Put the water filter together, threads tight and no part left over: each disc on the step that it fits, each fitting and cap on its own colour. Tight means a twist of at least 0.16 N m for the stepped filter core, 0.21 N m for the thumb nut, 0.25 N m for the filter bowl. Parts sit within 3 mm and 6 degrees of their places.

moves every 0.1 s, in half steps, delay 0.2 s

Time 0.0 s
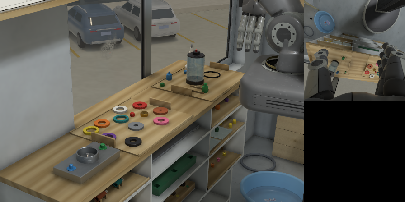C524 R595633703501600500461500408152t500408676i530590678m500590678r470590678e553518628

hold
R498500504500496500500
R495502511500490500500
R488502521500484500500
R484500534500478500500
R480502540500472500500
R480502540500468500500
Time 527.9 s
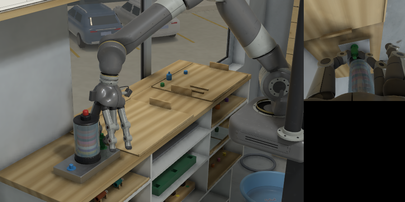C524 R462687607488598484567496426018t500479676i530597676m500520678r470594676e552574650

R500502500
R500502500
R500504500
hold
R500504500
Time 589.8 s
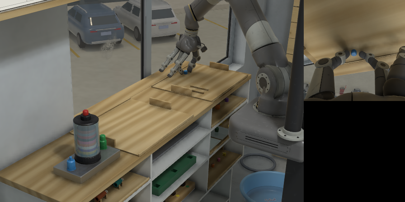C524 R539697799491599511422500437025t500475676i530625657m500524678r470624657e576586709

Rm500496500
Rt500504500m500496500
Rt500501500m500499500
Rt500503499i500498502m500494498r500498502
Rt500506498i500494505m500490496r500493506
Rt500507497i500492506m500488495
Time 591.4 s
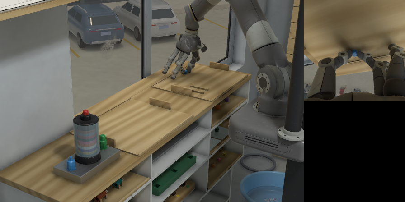C524 R539697799491599511422500437012t500481676i530603672m500517677r470603673e576586709

R500482500i500496502r500496501
R502464498
R502448496
R498444484500498500500
R496450464500496500500
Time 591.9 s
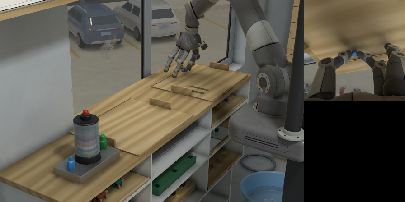C524 R539693799491599511422500437012t500481676i530595677m500517677r470595676e577584708

R490464445500496500500
R484480427498494500500
R478492416498492500500
R474496412500492500500
R469494407500492500500
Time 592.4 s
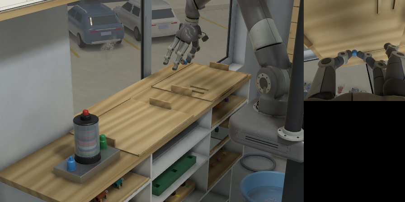C524 R537681785490599511425500434012t500481676i530594677m500517677r470594676e581573693

R469490403498490498500
R469490401498490498500
R471494401498490500500
R471496399498490500500
R470494397498492500500
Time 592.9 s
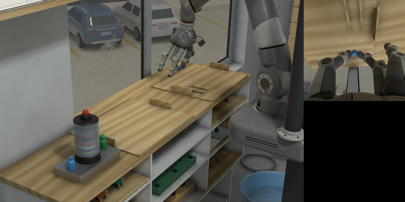C524 R530680761490599511431500428012t500481676i530594677m500517677r470594676e583565680

R470494395498492498500
R470496395500490498500
R472498396500490500500
R476498398498490500500
R477496400498490500500
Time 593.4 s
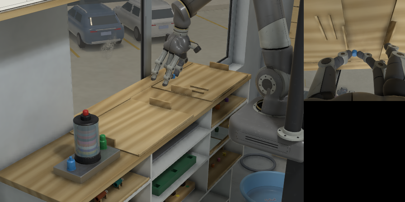C524 R522678731489599510437501422012t500481676i530594677m500517677r470594676e589560665

R477494404498492500500
R477492402498492500500
R477494400498492500500
R477498400498492498500
R477500404498494498500
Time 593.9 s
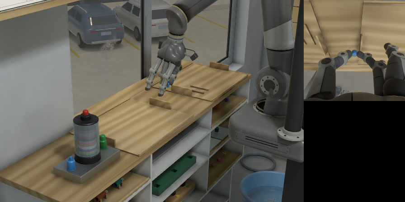C524 R516677703488599509444500417012t500481676i530594677m500517677r470594676e596557654

R473500406498494500500
R471498405
R473500400500496500500
R478502396
R480502396498498500500
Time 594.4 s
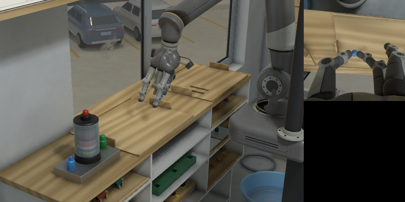C524 R509677676488599508449500414012t500481676i530594677m500517677r470594676e598557649

R478500398
R476500398498498500500
R474502396
R476500398498498500500
R479496400498496500500
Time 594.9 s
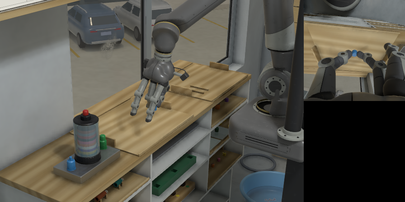C524 R503677647488599508450501413012t500481676i530594677m500517677r470594676e595557647

R479494402
R479496404
R475498402498502500500
R471498401498504502500
R467502401500508502500
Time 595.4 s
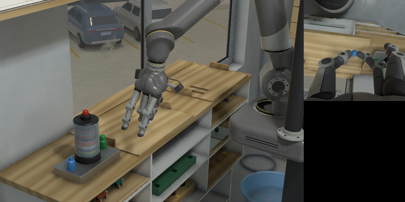C524 R497676619488599507452501412012t500481676i530594677m500517677r470594676e585559645

R463506404500512500500
R453506405498518500500
R446500409498524500500
R444498412498526502500
R444500414498526502500
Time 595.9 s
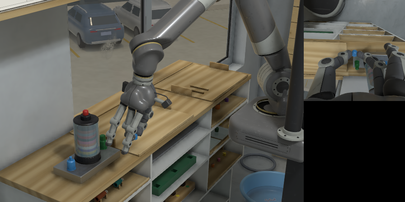C524 R487677591489599509443501418012t500481676i530594677m500517677r470594676e566566639

R445502422500528502500t500508497m500490497
R446502432500532502500
R450502447498532502500
R454498467498530502500
R458496483498530502500
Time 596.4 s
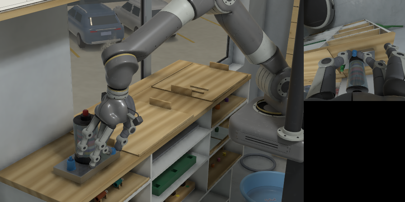C524 R472677568492599512422501438012t500482676i530594677m500517678r470594676e548580624

R459498491500530502500
R459500495500530500500
R459500495498528500500
R459498497500528502500
R461496496500530502500
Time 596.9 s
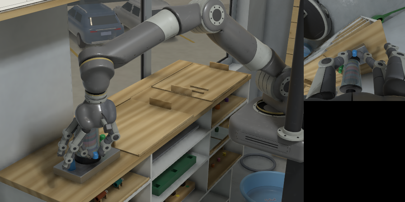C524 R460677563495599514407501464012t500482675i530594677m500517678r470594676e539592615

R464498498500528500500
R466500506500526500500
R475502509500522500500
R481504510500518502500
R485506514500516502500
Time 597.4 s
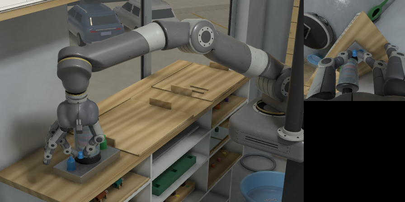C524 R449676563499599514400500491011t500482675i530594677m500517678r470594676e532606608

R488506515500516500500
R486502516500516500500
R488504517500514500500
R488504517500514500500
R490504517500516500500
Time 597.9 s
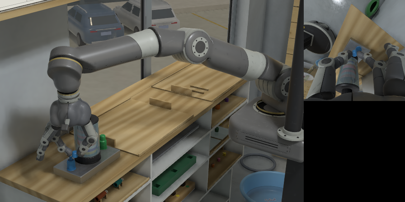C524 R444677566501599515400500508011t500482675i530594677m500517678r470594676e529612607

R490506517500514500500
R490506515500512500500
R491502513500510500500
R493502509500508500500
R497502506500506500500
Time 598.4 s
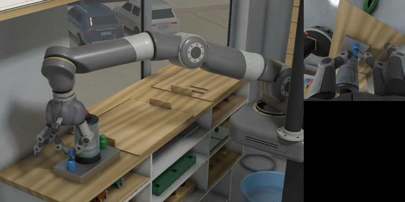C524 R441679571503599514402500521011t500482675i530594677m500517678r470594676e527616608

R498500504500504500500
R498498502
hold
hold
hold
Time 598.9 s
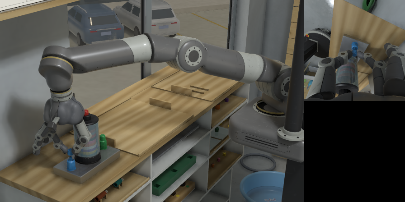C524 R440679572504599514403500526011t500482675i530594677m500517678r470594676e525619608

hold
R500504502
R500506504498500498500
R500506504498502496500
R500506502498502496500
R500506500500500498500
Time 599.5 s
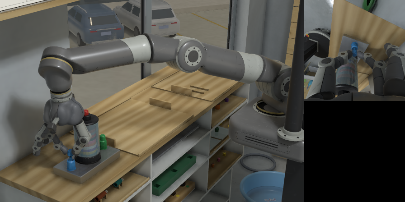C524 R440680573505599513403501526011t500482675i530594677m500517678r470594676e525619609

R500504502
R500504500
R500504500
R500504500
R500500500
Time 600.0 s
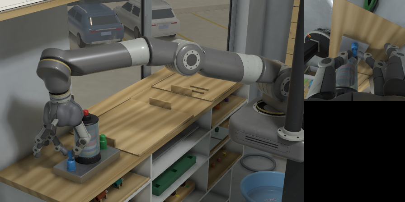C524 R440681573506599513404503527011t500482675i530594677m500517678r470594676e524621608

hold
hold
hold
hold
hold
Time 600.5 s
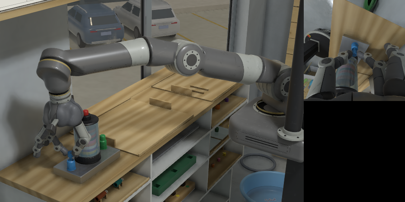C524 R440681573506599513404503527011t500482675i530594677m500517678r470594676e524621608

R500498500
R500496500
R500496498
hold
R500500498
R500500500
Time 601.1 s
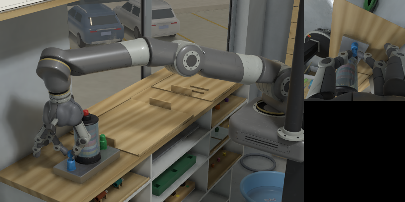C524 R440681573506599513404503527011t500482675i530594677m500517678r470594676e524622608

hold
hold
hold
hold
R502502500
R502502498
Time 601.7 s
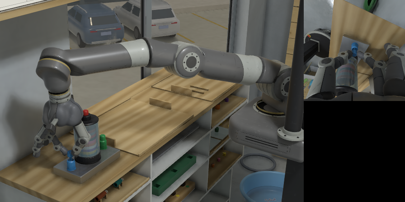C524 R440681572506599513404503527011t500482675i530594677m500517678r470594676e524623608

R500502498
R500504500
hold
R500500500
R500502500
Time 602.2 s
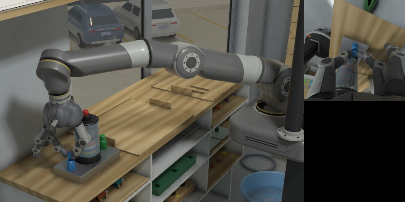C524 R440682572506599513404503527011t500482675i530594677m500517678r470594676e524623608

hold
R502500502
R502502502
R500502500
R500502498
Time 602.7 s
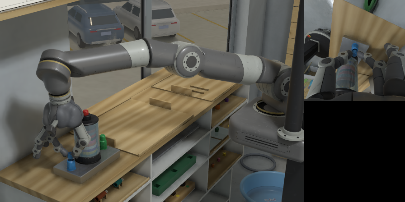C524 R440682572506599513404503527011t500482675i530594677m500517678r470594676e524622608

R502504500
R502504500
R500504500
R500504500
hold
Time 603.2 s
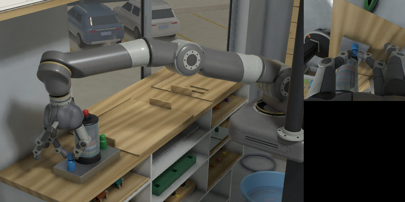C524 R440683572506599513404503527011t500482675i530594677m500517678r470594676e524621608

R500502500
hold
R500502500
R502502502
hold
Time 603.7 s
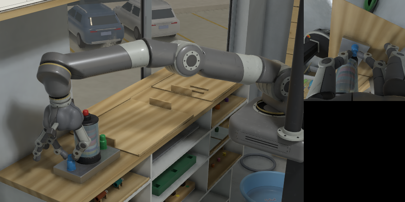C524 R440684572506599513404503527011t500482675i530594677m500517678r470594676e524622608

R500500500
hold
hold
hold
Rt500506498m500489496
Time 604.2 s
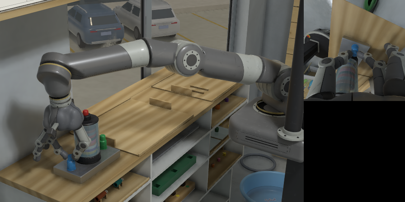C524 R440684572506599513404503527011t500483675i530594677m500517678r470594676e524621608

hold
hold
Rt500510496i500502499m500482492r500502499
Rt500513495m500478490r500502500
Rt500514495i500501499m500477490r500501500
Rt500514494
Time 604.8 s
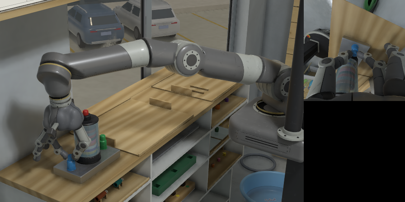C524 R440684572506599513404503527010t500483675i530595676m500516677r470595675e524622608

R500502500i500499500
R500504500
hold
R500504500
R502506498
R502506500
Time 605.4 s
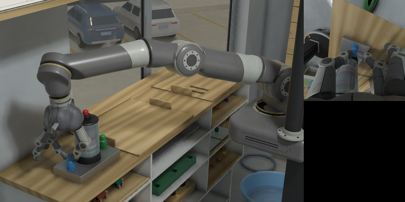C524 R440684572506599513404503527010t500483675i530595676m500517677r470595676e524622608

hold
R500508500
hold
hold
R500508502
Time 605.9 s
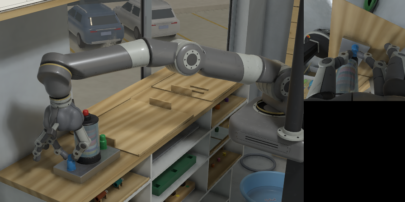C524 R440684572506599513404502527010t500484675i530595676m500517678r470595676e524621608

R500510502
hold
hold
R498512500
hold
hold
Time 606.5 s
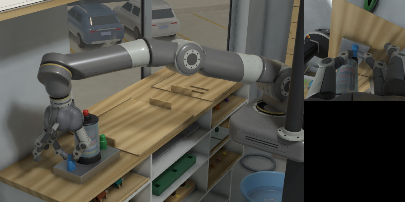C524 R440684572506599513404502527010t500484675i530595676m500517678r470595676e524621608

hold
R500510502
R500508502
R500506500
R500506500
R500504502
